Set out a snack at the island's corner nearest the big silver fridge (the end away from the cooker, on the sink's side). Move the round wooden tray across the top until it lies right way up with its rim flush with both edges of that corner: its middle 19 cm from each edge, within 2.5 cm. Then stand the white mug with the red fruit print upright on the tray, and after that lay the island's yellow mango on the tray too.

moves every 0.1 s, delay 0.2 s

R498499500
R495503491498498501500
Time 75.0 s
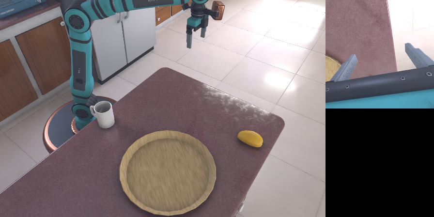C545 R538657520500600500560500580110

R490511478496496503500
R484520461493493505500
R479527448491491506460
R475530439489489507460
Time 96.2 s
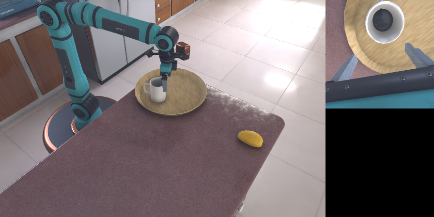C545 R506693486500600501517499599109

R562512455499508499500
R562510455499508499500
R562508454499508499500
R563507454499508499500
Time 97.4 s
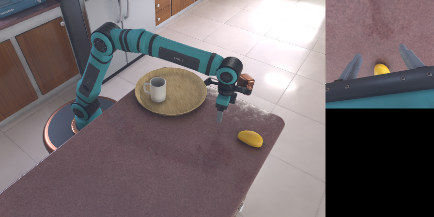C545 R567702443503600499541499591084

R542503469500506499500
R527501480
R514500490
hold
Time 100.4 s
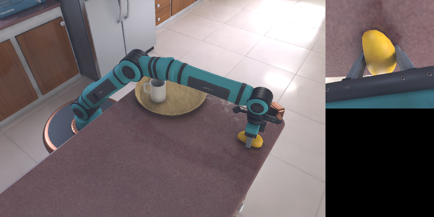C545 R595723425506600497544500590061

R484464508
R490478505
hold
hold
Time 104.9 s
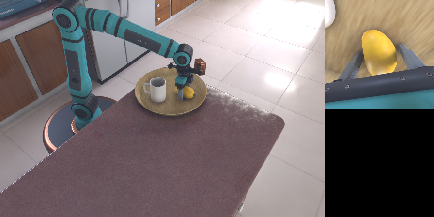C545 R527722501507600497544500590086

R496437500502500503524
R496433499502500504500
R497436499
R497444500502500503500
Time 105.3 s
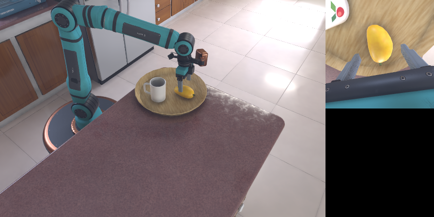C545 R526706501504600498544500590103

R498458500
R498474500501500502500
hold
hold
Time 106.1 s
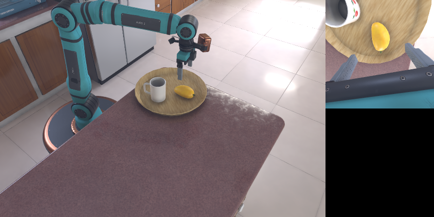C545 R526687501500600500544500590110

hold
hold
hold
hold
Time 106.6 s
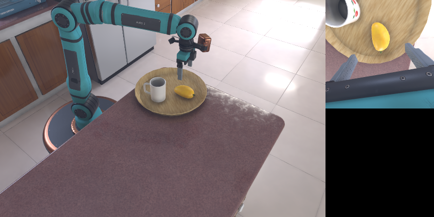C545 R526687501500600500544500590110

done
